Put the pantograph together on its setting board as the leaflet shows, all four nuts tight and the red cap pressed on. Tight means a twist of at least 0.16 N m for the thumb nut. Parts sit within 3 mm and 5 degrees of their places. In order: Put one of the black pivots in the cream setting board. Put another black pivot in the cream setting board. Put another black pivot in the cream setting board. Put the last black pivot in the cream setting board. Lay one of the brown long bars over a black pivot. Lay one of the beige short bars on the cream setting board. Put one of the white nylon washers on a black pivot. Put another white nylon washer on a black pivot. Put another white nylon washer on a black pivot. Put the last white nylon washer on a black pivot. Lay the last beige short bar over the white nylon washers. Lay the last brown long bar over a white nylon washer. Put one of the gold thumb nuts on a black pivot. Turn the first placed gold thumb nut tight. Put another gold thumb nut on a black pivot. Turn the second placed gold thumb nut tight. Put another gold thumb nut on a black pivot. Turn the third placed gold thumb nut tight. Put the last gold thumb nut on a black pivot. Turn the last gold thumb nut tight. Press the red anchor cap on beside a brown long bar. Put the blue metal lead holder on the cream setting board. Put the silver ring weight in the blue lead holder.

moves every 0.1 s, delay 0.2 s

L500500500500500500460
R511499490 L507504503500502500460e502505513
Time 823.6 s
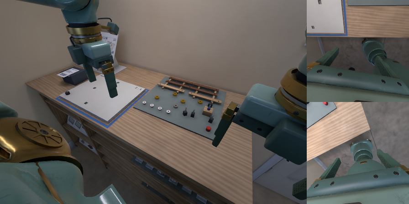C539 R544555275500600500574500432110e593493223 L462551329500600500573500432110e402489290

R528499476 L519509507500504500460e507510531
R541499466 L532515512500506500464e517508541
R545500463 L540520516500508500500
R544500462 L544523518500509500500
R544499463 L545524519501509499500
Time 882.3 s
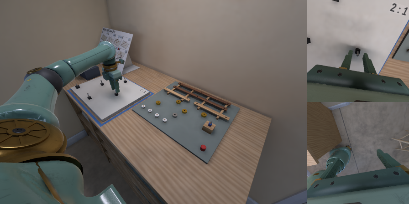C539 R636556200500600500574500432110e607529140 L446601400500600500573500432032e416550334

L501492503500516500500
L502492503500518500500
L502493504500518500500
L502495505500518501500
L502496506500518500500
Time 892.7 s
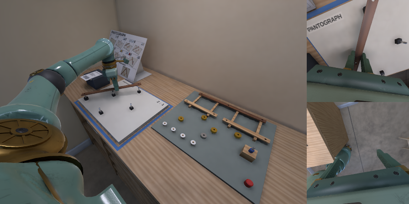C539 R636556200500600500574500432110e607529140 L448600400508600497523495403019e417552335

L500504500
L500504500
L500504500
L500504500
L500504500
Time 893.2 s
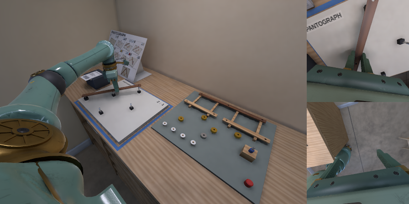C539 R636556200500600500574500432110e607529140 L448602400508600496523495403019e417553335

L500503499
L500502499
L500502500
L500503500500500501500
L500503500500500502500
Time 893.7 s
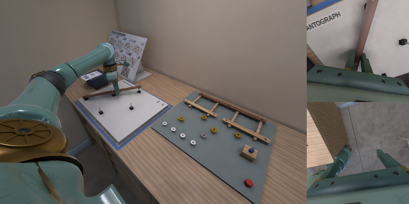C539 R636556200500600500574500432110e607529140 L448604400508600497523495403019e417553334

L500503499500500502500
L500504499500500502500
L499504500501500503500
L500504501502500503500
L500503500503500502500
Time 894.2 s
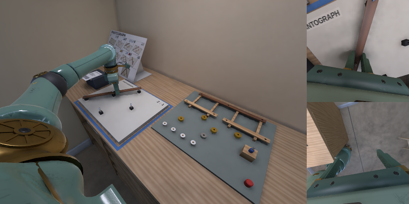C539 R636556200500600500574500432110e607529140 L448606400505600496523495403019e418554335

L499503499503500502500
hold
hold
hold
hold
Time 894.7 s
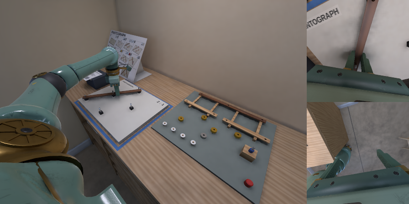C539 R636556200500600500574500432110e607529140 L448608400500600500524500403019e417554334

hold
L499500500
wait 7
L499500500500500500515
hold
hold
hold
L500499500
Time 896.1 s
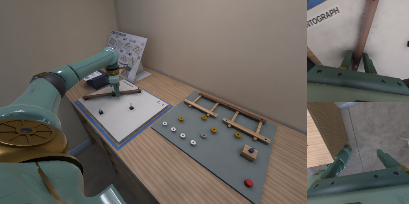C539 R636556200500600500574500432110e607529140 L447608400500600500524500403034e417554334

L499490500
L499477500
L500466500
L500461500
L500465500
L500473500
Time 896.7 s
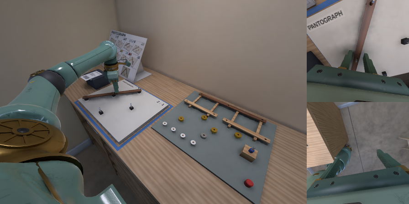C539 R636556200500600500574500432110e607529140 L447600400500600500524500403034e417552335

L500484500
L500493500
hold
hold
L515500496500504500505
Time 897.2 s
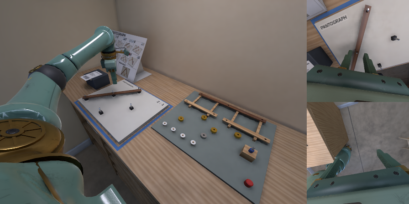C539 R636556200500600500574500432110e607529140 L447588400500600500524500403034e418549336

L532501492500508500500
L546502488500512500500
L552502486500513500497
L555502486500514500500
L555502487500514500500
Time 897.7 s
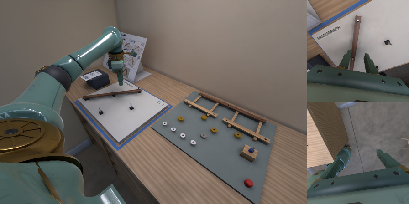C539 R636556200500600500574500432110e607529140 L459588398500600500513500401039e422551338

L555503487500514500500
L554502486500514500500
L554502486500514499500
L555502486500514499500
L555502487500514500500
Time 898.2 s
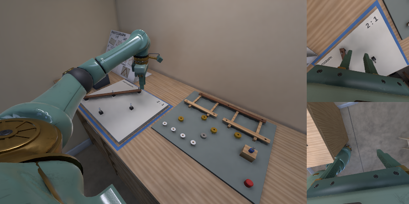C539 R636556200500600500574500432110e607529140 L489590391499600500487500401036e438554343

L555502487500514500500
L555502486500514499500
L555502486501514499500
L555502486501514500500
L555502486501514500500
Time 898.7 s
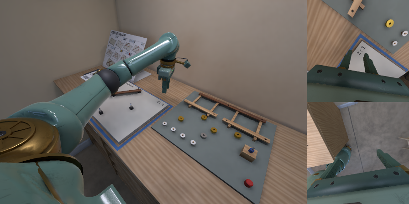C539 R636556200500600500574500432110e607529140 L518591384500600500462500407036e462556344

L555502487500515499500
L552502487500514499500
L543506489501511499500
L531509493501509499500
L516507497501505499500
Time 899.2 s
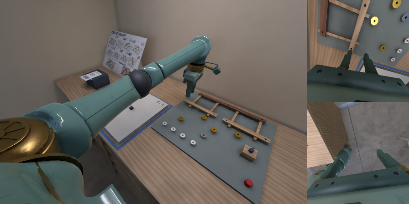C539 R636556200500600500574500432110e607529140 L548592377500600499439499421036e490553337

hold
L500500501501500500500
L499500501
hold
L499502501
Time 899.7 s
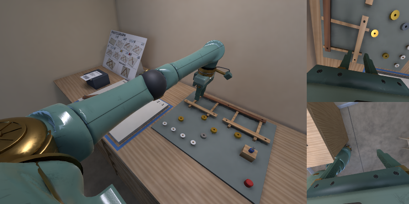C539 R636556200500600500574500432110e607529140 L556595375500600500433500426036e499550331

L499511501
L499522501
L500529501
L500529501
L499523501
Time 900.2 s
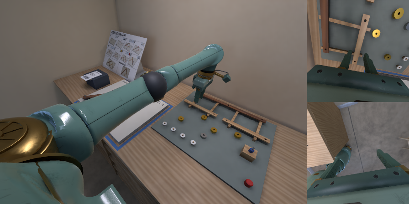C539 R636556200500600500574500432110e607529140 L556600375500600500433500426036e499552331

L499516501
L500508500
hold
L500499499
L499499499500501500464
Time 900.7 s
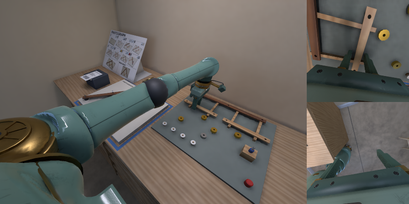C539 R636556200500600500574500432110e607529140 L556611376500600500433500426036e500556330

hold
hold
hold
L500499500
hold
hold
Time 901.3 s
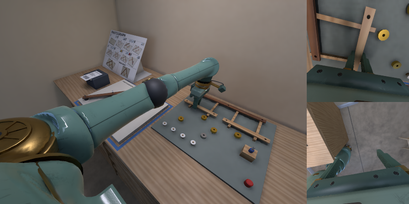C539 R636556200500600500574500432110e607529140 L556611376500600500432500427019e500556330

hold
L499485500
L498470500500499499500
L489460499500496500500
L477460498499494500500
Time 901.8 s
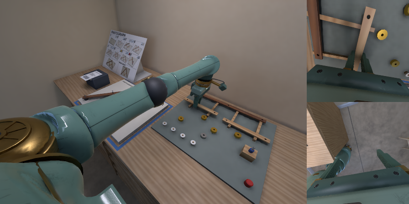C539 R636556200500600500574500432110e607529140 L556607376500600501432501427019e500556330

L463473499499491500500
L452489499499488500500
L446497498499487501500
L445499497499487501500
L446500497498487501500
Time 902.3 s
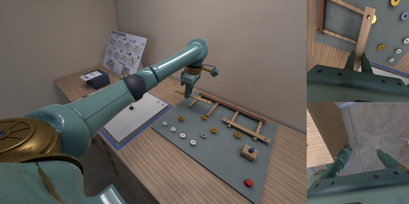C539 R636556200500600500574500432110e607529140 L539593375501600502445502417019e482558339

L445501498498487501500
L445501498498487501500
L444501497499486500500
L444500497499486500500
L445500497499487500500
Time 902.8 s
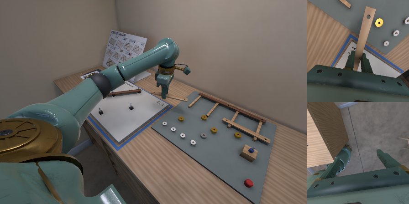C539 R636556200500600500574500432110e607529140 L511593374500600501466501406019e451559343

L445500497499487501500
L444500498499487501500
L444500498499487500500
L445500498499487500500
L445500497499487500500
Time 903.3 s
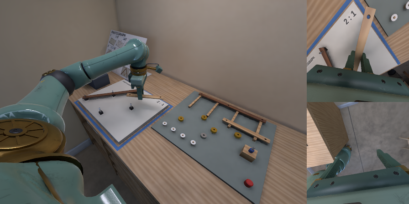C539 R636556200500600500574500432110e607529140 L482593372500600501489501401019e423554337

L446499497500487500500
L447498497500487500500
L449499498500487500500
L457502498500489500500
L468504499500492500500
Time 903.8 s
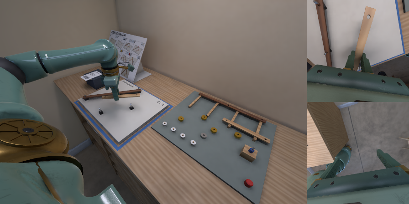C539 R636556200500600500574500432110e607529140 L453593371500600501514501401019e401538323

L483503500
L494501500500499501500
hold
hold
hold
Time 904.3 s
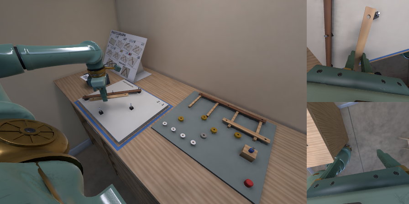C539 R636556200500600500574500432110e607529140 L442595370500600501523501403019e395529316

hold
L512503489498500496500
L522507480497500493500
L518512484497500494500
L508515492498500495500
L502511497
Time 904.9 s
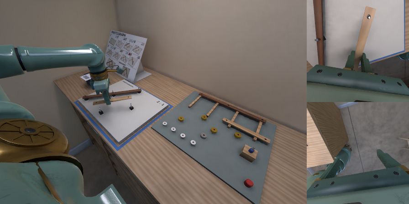C539 R636556200500600500574500432110e607529140 L448597365505600498523497403019e395529315

hold
L500499500
hold
L500500500
hold
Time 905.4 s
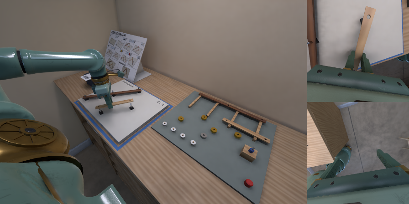C539 R636556200500600500574500432110e607529140 L449600364509600497523495403019e395529315

L500500500
L499501501
L499502501
L499504500
L500505500
L500505500
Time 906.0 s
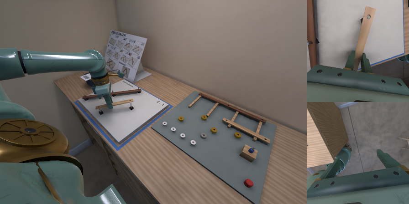C539 R636556200500600500574500432110e607529140 L449601364509600497523495403019e395530316

L500504500
L500503500
L500503500
L500503500
L500503500
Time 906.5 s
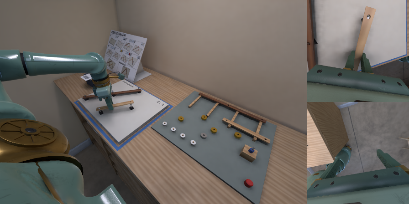C539 R636556200500600500574500432110e607529140 L449604365509600497523495403019e395530316

L500504499
L500505499
L499503500499500501500
L499502500499500503500
L500503500
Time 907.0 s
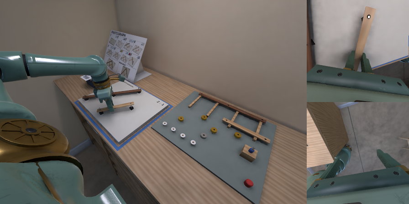C539 R636556200500600500574500432110e607529140 L449606365509600497523495403019e395531317

L500504500500500503500
L499503500501500503500
L500502500503500503500
L499502500503500503500
L500502500502500502500
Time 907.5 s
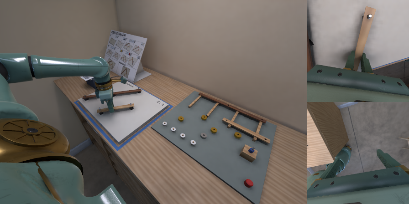C539 R636556200500600500574500432110e607529140 L449608365503600497523496403019e397533318

L500501500501500501500
hold
hold
L499500499500500500515
hold
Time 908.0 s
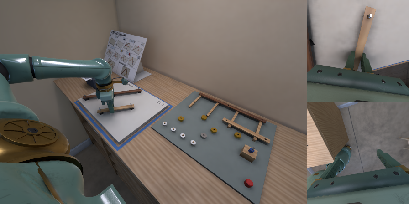C539 R636556200500600500574500432110e607529140 L449608365501600500523499403019e397533319

hold
L500499500
L500495500
L500484500
L500471500
L500463499
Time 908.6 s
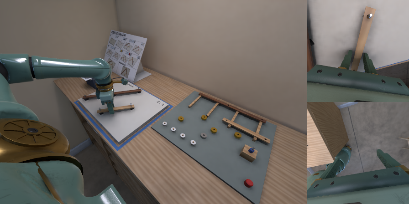C539 R636556200500600500574500432110e607529140 L449608365501600499523499403034e397533318

L500463499
L500468500
L500477500e499501499
L500488500
hold
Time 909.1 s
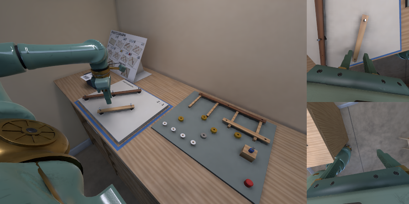C539 R636556200500600500574500432110e607529140 L449591365501600500523500403034e395529316

hold
hold
hold
L513501496
L527502491
L539503487
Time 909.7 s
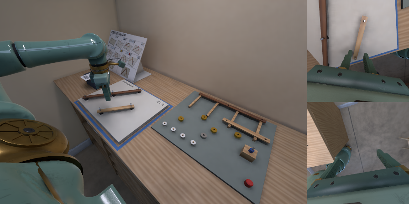C539 R636555200500600500574500432110e607529140 L449588365500600500523499403034e395529316

L546503486
L549504485
L550503484501500500500
L550503484
L550503485
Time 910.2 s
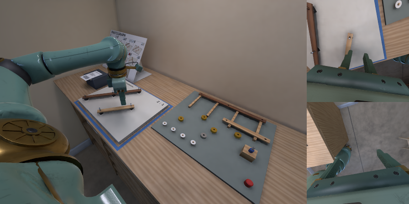C539 R636555200500600500574500432110e607529140 L469589358500600499523499403034e405542327

L550503485
L550503484
L550504483
L547505484500500500500
L536510489
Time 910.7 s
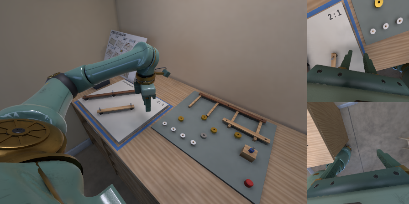C539 R636555200500600500574500432110e607529140 L496591350500600500523500403034e428557339

L523514492
L511510496
hold
hold
L499500500
